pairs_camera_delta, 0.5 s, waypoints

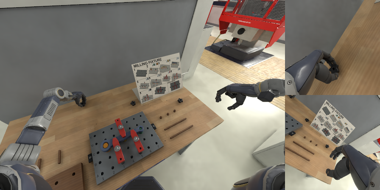R 396 40 502, 0 70 72, -44 -65 63, 41, tips 15 19 124, 24 74 125, 7 75 126, -10 40 66, -21 39 60. L -450 61 782, 0 70 72, -4 72 -70, 28, tips 15 -23 125, 24 -65 126, 6 -67 126, -10 -40 66, -21 -39 60. Base. Head 0 46. Camera 1481, 0 -70 -72

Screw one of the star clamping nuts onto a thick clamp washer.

R: position x=+0 y=+0 z=+0 grip=+1 thumb thumb_x=+0 thumb_y=+0 thumb_z=+0 index index_x=+0 index_y=+0 index_z=+0 middle middle_x=+0 middle_y=+0 middle_z=+0 ring ring_x=+0 ring_y=+0 ring_z=+0 little little_x=+0 little_y=+0 little_z=+0 | L: position x=+1 y=-6 z=-7 grip=-17 thumb thumb_x=+1 thumb_y=-14 thumb_z=-3 index index_x=-1 index_y=+6 index_z=-2 middle middle_x=+0 middle_y=+7 middle_z=-3 ring ring_x=+0 ring_y=+0 ring_z=-5 little little_x=+0 little_y=+0 little_z=-5 | base forward=+0 left=+0 turn_left=+0.0
